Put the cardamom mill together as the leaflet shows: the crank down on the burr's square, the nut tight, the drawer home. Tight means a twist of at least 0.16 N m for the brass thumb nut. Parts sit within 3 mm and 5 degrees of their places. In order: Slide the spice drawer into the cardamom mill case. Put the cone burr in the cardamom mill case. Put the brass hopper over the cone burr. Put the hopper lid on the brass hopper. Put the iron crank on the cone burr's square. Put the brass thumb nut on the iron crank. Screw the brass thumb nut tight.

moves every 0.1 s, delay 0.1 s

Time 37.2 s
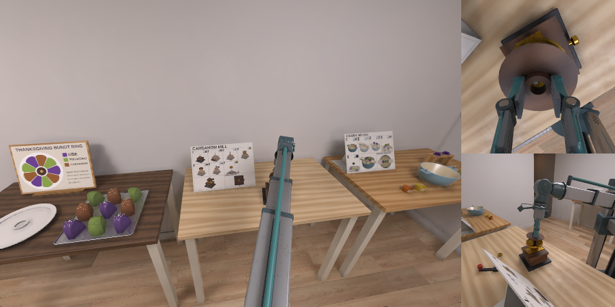C530 R571656462500599517586508449031e564603429

hold
R500501500
R501502501
R501504501
R501505501
R501503502
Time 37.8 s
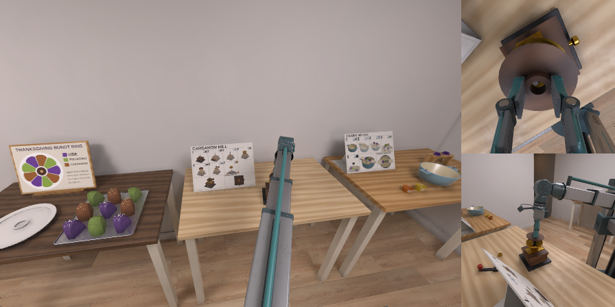C530 R571657463500599516586508449031e564604430

R500503503
R501503504
R501503504
R501504504499500500500
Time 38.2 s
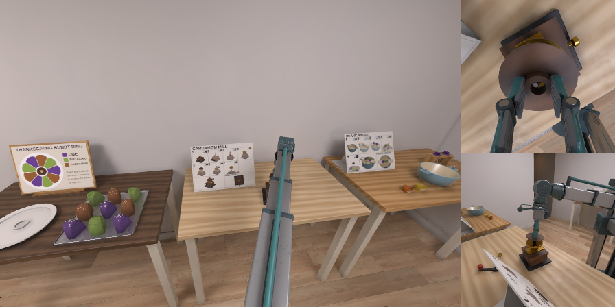C530 R572657463500599516586508449031e564604430

R501505504497500500500
R501507502494500500500
R501508502491500501500
R501510502489500501500
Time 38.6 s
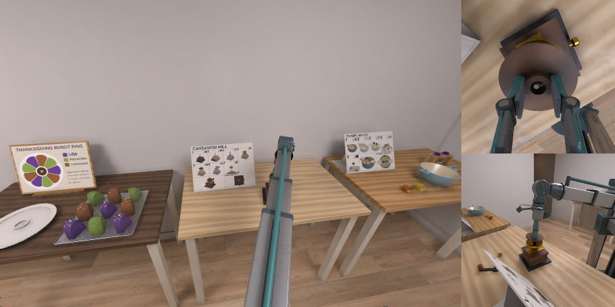C530 R572657464500599513586507449031e565603434

R501512502488500501500
R500514502490500500500
R500501501501500500500
hold
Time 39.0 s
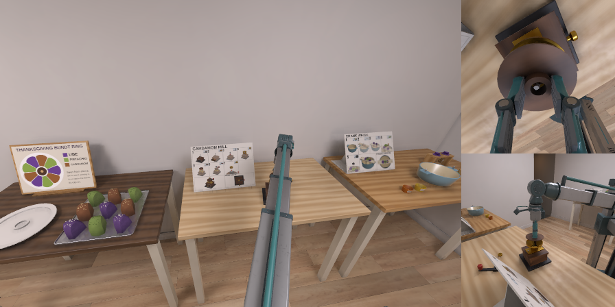C530 R572657464499600503586503449031e566603439

hold
hold
hold
hold
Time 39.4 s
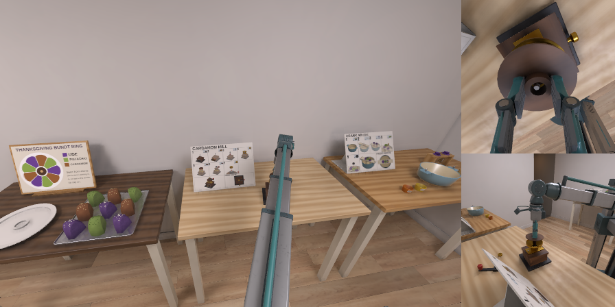C530 R572657464499600507586505449031e565603436

hold
R500500500499500498500
R499498500499500495500
R499498499502501495500
R499499499505501496500
R499501498
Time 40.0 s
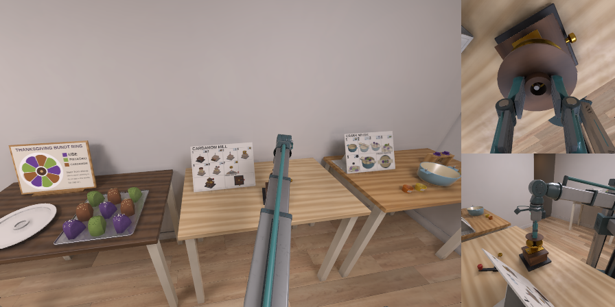C530 R571657464503600507586502448031e563603435

R499503499
R500504501
R500503503
R500503504
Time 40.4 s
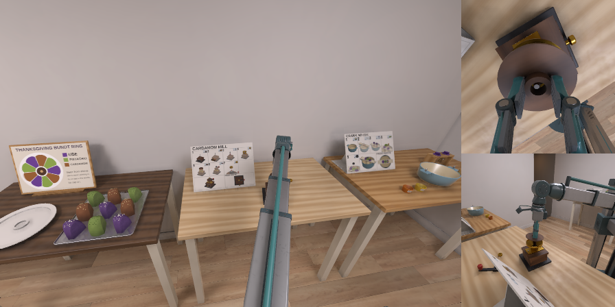C530 R571657463504599511585502448031e562604433

R500503504
R500504504
R501502502499500500500
R501504502496500501500
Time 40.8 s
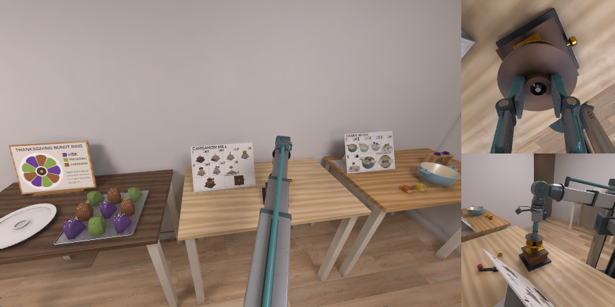C530 R571658464504599511585502448031e562604435

R501506502492500501500
R501507502489500501500
R501507501488500501500
R500507501491500500500
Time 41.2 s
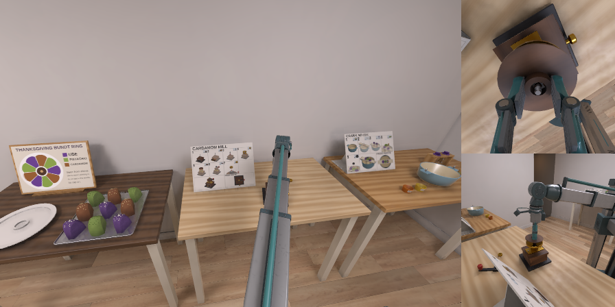C530 R572660464503600502585499448031e563606441

R500508500
R500508500
R500507500
R500507500
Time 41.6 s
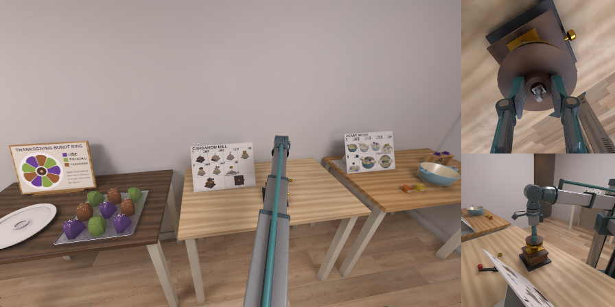C530 R572662464503600496585495448031e563608443

R500507500
R500507500
R500507500
R500505500
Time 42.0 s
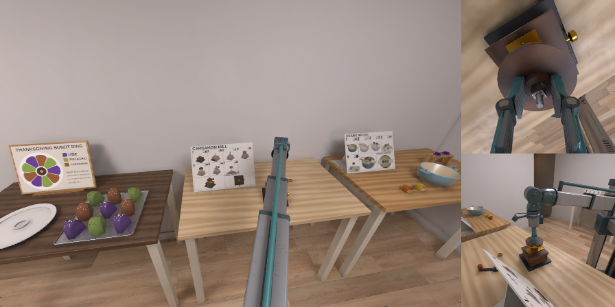C530 R572664464503600496585495448031e563610443

hold
hold
R500501500500500500517
hold
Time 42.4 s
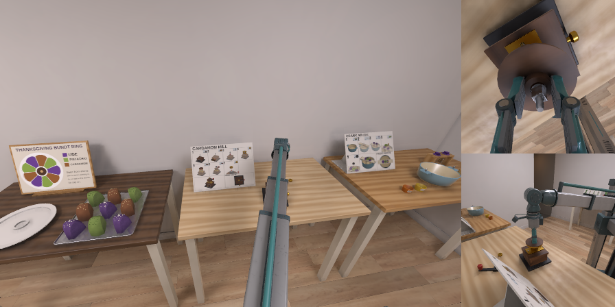C530 R572665465503600496585496448031e563610443

hold
hold
hold
hold
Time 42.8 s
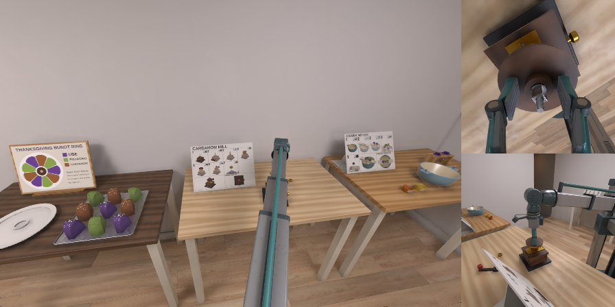C530 R571665464503600496585496448048e563610443

R500499500
R501491500
R502481502
R504477514
R507481530500500501503
R509496549501500501503
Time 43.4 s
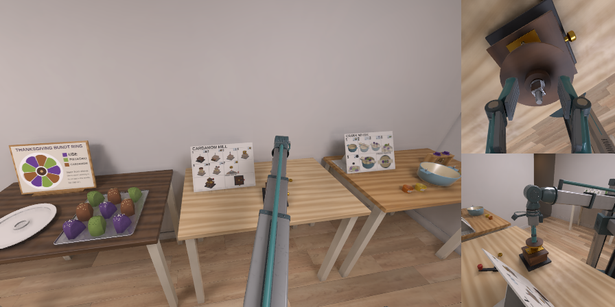C530 R572660466503600496585496448048e564605446

R512513562501500501503
R513528568502500501503
R515536569502500502495
R515542567
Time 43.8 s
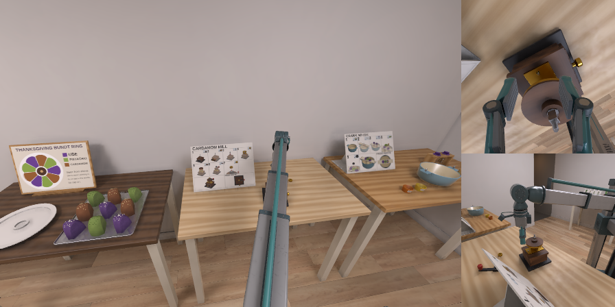C530 R575662482502600497585497448051e568607460

R515544564502500501500
R513545562502500501500
R512544559503500501500
R510537549
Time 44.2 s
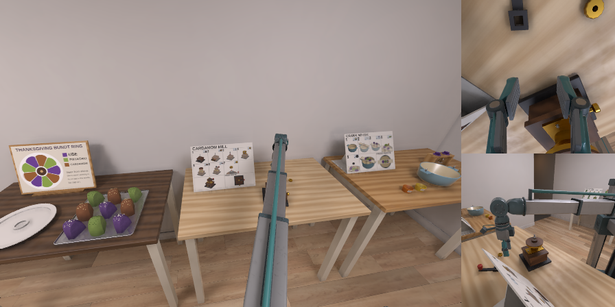C530 R580678506500600499585499448046e574622485

R507528538
R504517523
hold
hold
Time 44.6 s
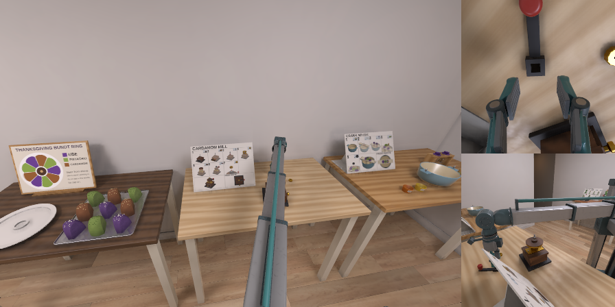C530 R582687518499600500585501448046e576629494

hold
hold
R500510500501499500497
R500520501501499500507
R500528501
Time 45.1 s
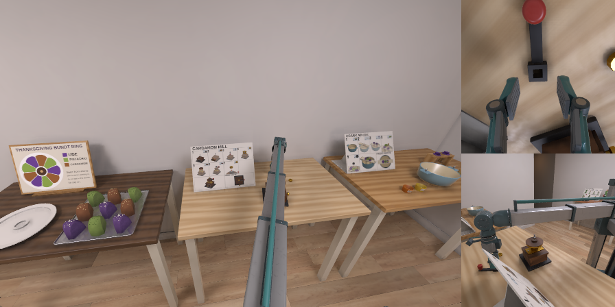C530 R582688518499600501586501448046e576631493

R499529501
R499521500
R500512500500500500460
R500505500500500500460
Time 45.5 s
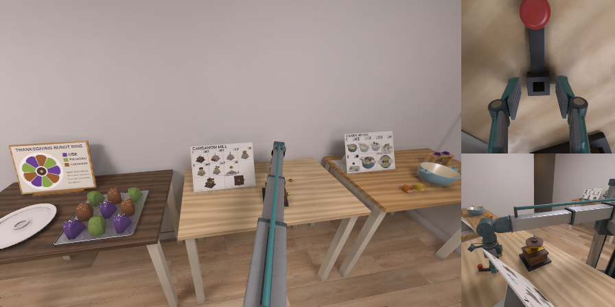C530 R582696518499600501586501449043e576637493

R500502500500500500460
R500501500500500500461
hold
hold
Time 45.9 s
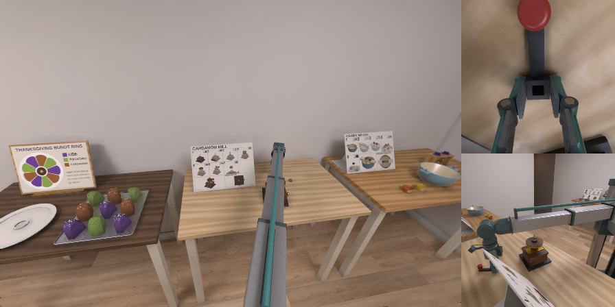C530 R582697518499600501586501449028e576638494

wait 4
R499490497
R498478491500498500500
R496461478500495500500
R494448465500491500500
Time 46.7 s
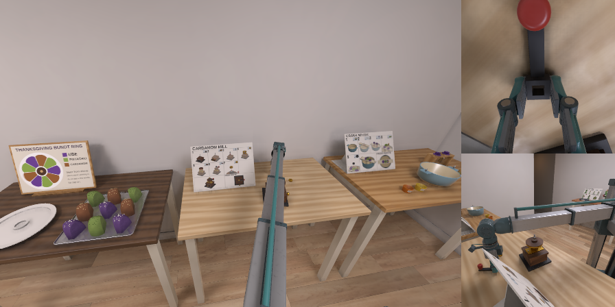C530 R582695517499600501586501449028e576636493

R491442453500488500500
R489441447500487500500
R488442444500486500500
R488444442500485500500
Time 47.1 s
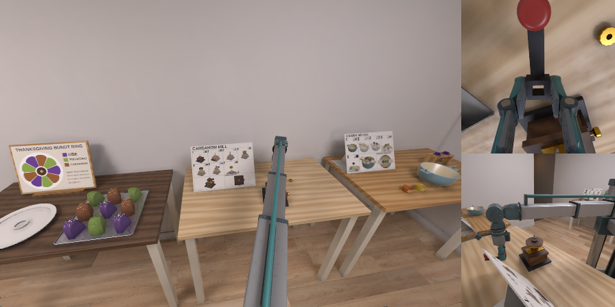C530 R579676503499600501592501461028e573617476

R487447439500485500500
R487451435500484500500
R487458432500483500500
R488467432499483500500
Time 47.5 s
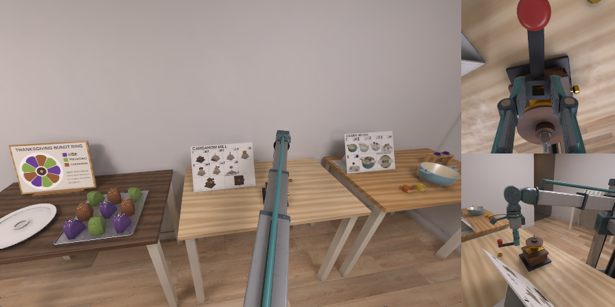C530 R576661486499600502597501475028e570606461

R490481444499486500500
R493495460499490500500
R496502478
hold
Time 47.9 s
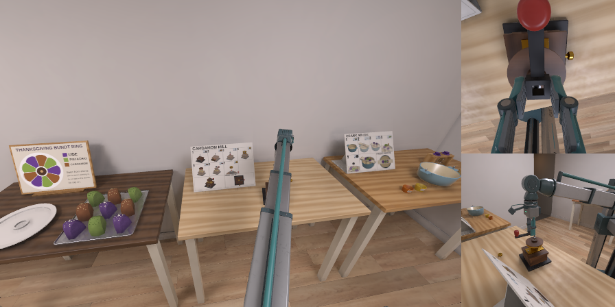C530 R572653466499600501600501492028e566600441

hold
hold
hold
R500500500501500500500
R498501499502501499500
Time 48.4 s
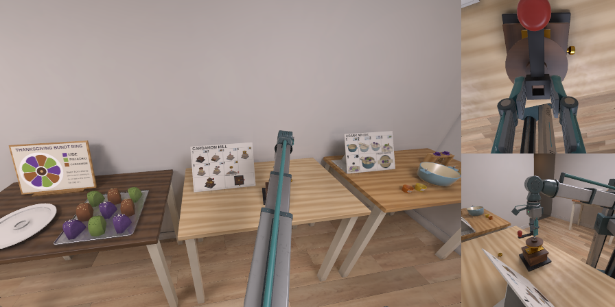C530 R572654464499600500600501493028e566600440

R497502499503501498500
R496504499504501496500
R497505499504500495500
R498506499504500495500
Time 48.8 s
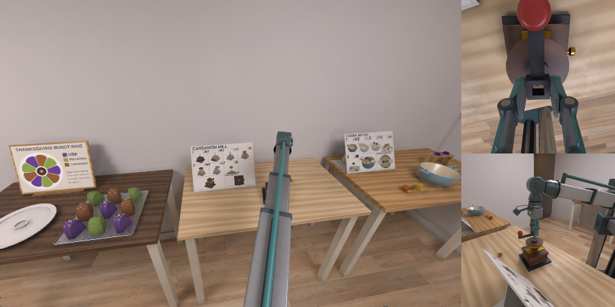C530 R571655464502600504600498492028e563601438

R498506498504500495500
R498506498504500496500
R498506498504500496500
R499505499
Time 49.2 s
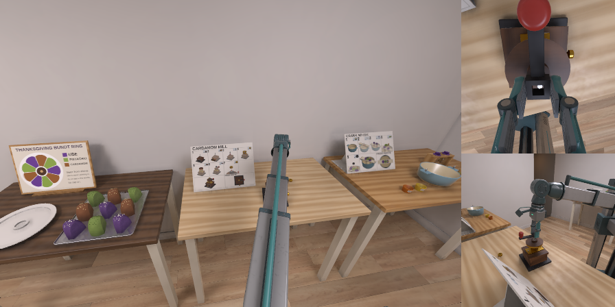C530 R570657463507599508599494492028e560603435

R499504499
R501503501
R502501501
R503501502
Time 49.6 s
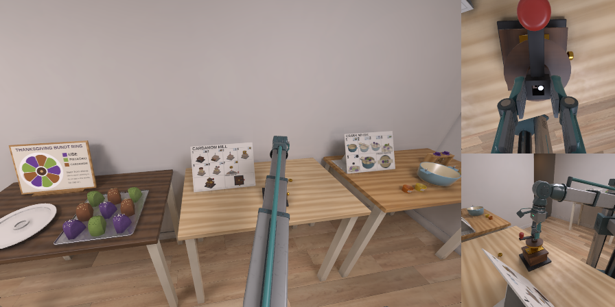C530 R570658463508599509599493492028e559604434

R503501503
R502502502499500502500
R500502501497500503500
R500504500496500505500
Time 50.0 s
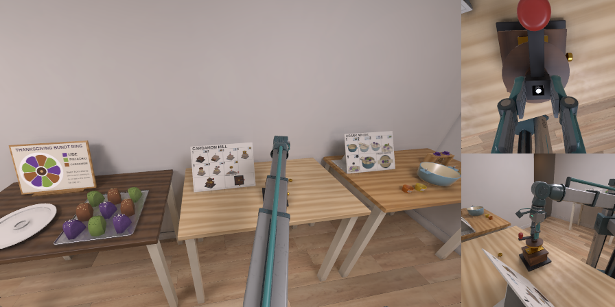C530 R571658464507599508599494492028e561605436

R499506500495500506500
R500506500495500506500
R499506500496500505500
R500505500497501504500
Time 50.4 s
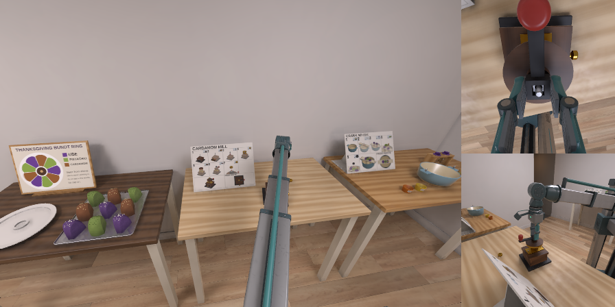C530 R571660464501600503600499492028e563605438

hold
hold
hold
hold
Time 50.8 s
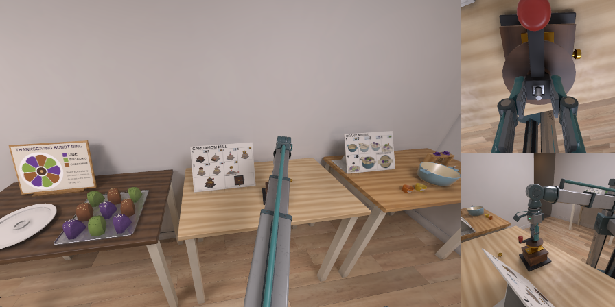C530 R571661464498600501600502491028e565607440

R500500500500500500516
hold
hold
hold
hold
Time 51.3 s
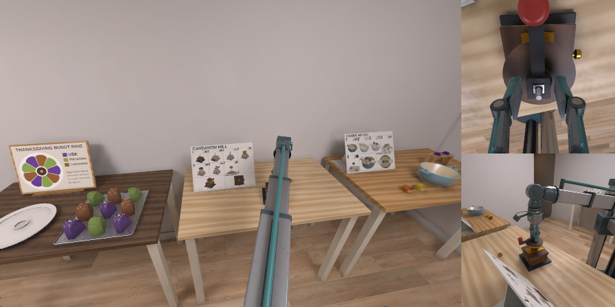C530 R571661464498600501600502491044e565607440

hold
R499494500
R499482500
R508473504500496500500
R524471511500488500500
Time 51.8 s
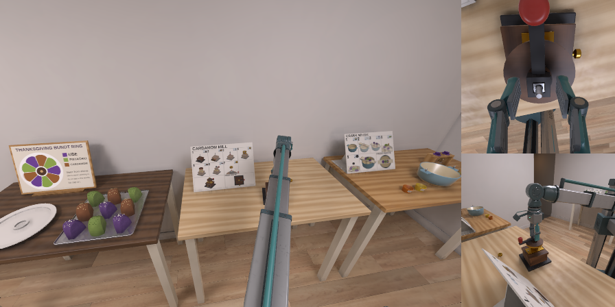C530 R571658464498600501600502491044e565603440

R542485521500479500505
R556507531500471500500
R561528539500467500500
R558541547500465499500
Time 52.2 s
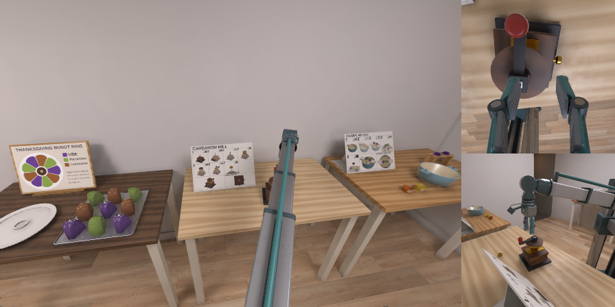C530 R583655471498600501599502514046e579602449

R552548552500465499497
R545553556500466499500
R539557557500468500500
R533559556500469500500
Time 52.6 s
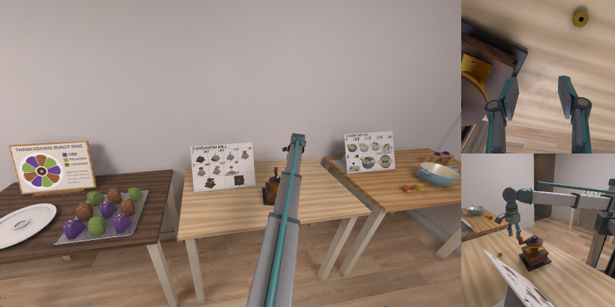C530 R600670487498600500587502550046e593616466

R526554550500473500500
R518544540501479499500
R511529527501486499500
R505516515
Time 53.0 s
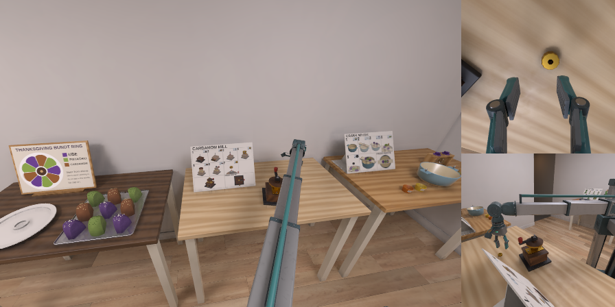C530 R608687502498600499569502572046e600629480

hold
R500502502
hold
hold
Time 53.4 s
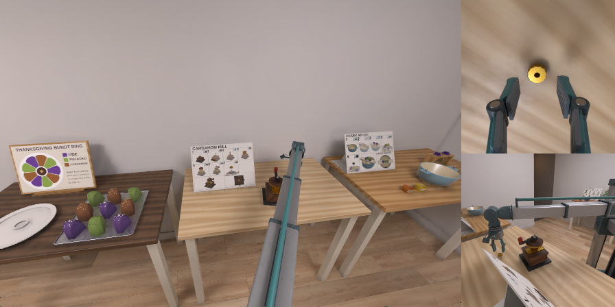C530 R609689504499600500566501575046e600631482

R499507499500500500497
R498514499
R498520499
R499521500
R500515500
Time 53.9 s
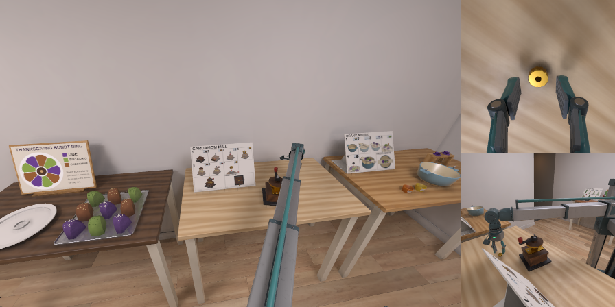C530 R608693504499600500566501575043e600635481

R500509500500500500460
R500503500500500500460
R500501500500500500463
hold
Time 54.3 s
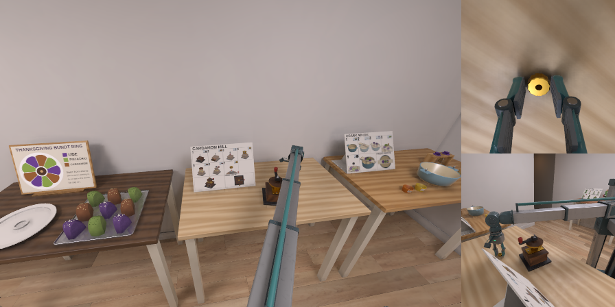C530 R608696504499600500566501575025e600637481

hold
hold
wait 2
R499490497500497500500
R498478492500493500500
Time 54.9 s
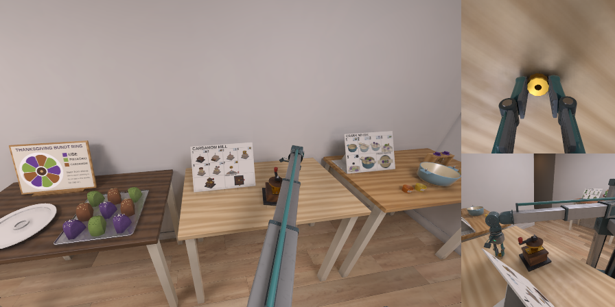C530 R608696504499600500565501576025e600637481

R492463478500481500500
R487452465500470500500
R481445454500459500500
R478443450500454500500
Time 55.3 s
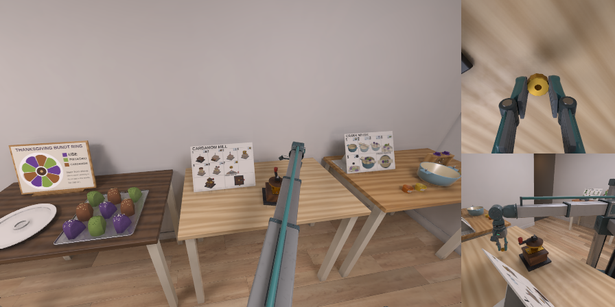C530 R606685497499600499548501588025e598629476

R474443449500451500500
R471446452500450500500
R467451454499450500500
R464455458499450500500
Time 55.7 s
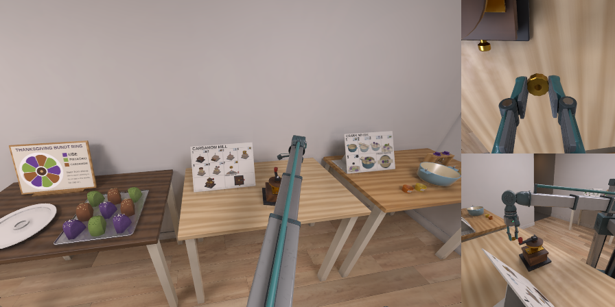C530 R597665479500600499490501599025e588610457

R458461463499449500500
R453467468500449500500
R450472472500451500500
R451479476500454500500
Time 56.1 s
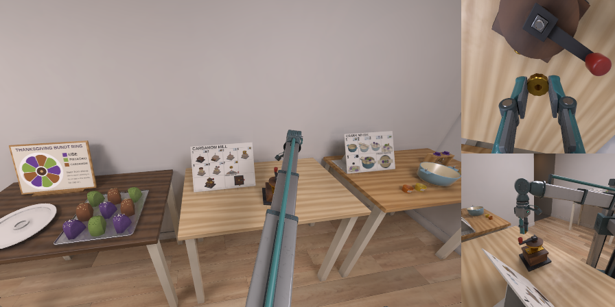C530 R585655469501600499444501583025e579602448

R460490482500463500500
R472502487499473501500
R484507493499485501500
hold
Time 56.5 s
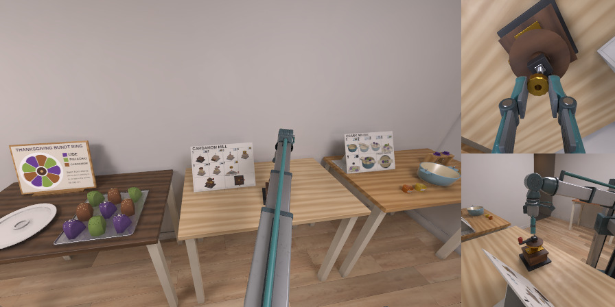C530 R573652463501600499416501554025e566598440

hold
R499500500500499500500
R500500500
hold
hold
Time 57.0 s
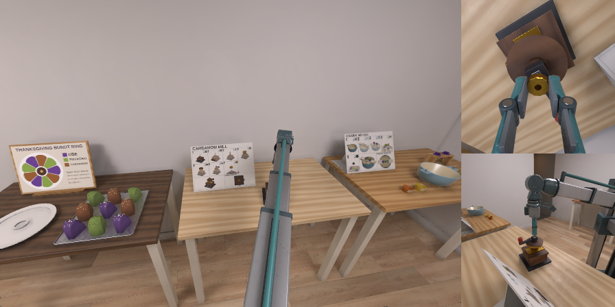C530 R572653463501600499414501552025e565599440

hold
R500502499499500501500
R499503499
R499505499
R500506500
R500506500
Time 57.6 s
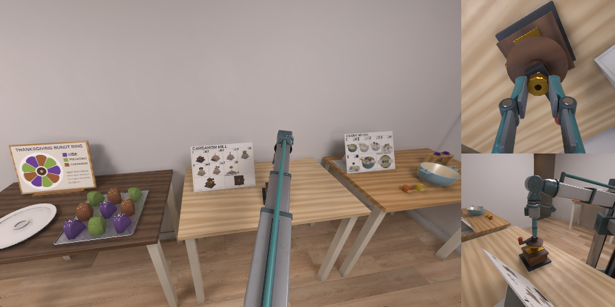C530 R572653463500600498414501552025e565600440

R500508500
R500500500
hold
hold
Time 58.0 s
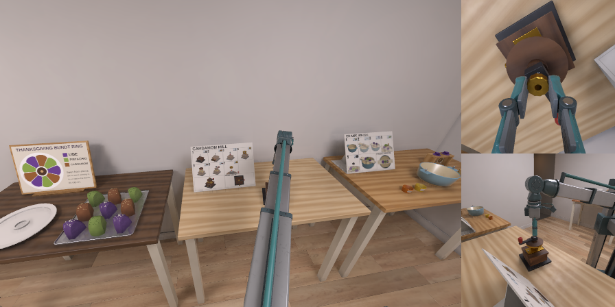C530 R572654463500600498414501552025e565600441

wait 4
R500500500499500501500
R501501500498500501500
R501503500
R501505500
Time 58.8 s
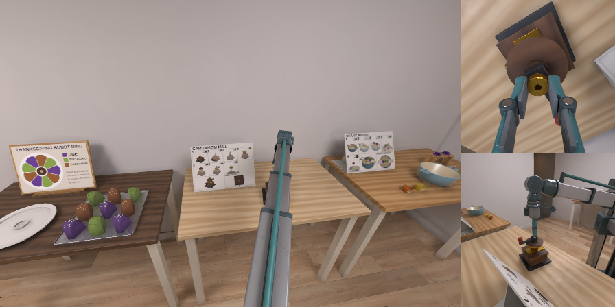C530 R572653463499600497414501552025e566600441

R501507500
R500500500
hold
hold
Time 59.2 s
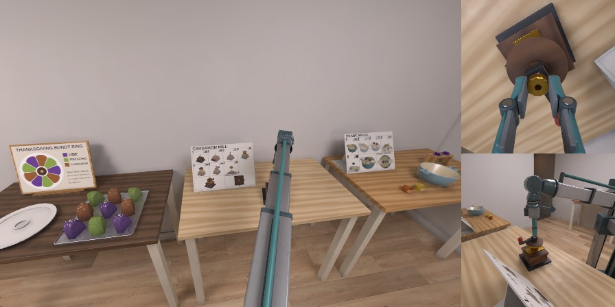C530 R572653463499600496414501552025e566600442

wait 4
R501500500
hold
R501502500
R501504500
R500506500
R500508500
